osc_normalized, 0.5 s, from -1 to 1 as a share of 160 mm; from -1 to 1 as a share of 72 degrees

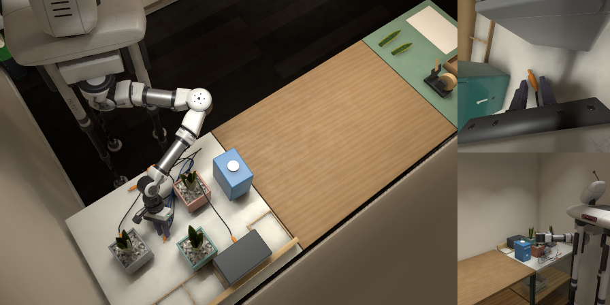R 748 72 23, 59 1 -81, -56 -72 -41, 25. Base. Camera 1112 162 1465, -39 16 -91, 31 95 4

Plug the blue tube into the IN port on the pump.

[-0.221, 0.036, 0.323, 0.032, 0.110, 0.023, 0.45, 0.000, 0.000, 0.000]
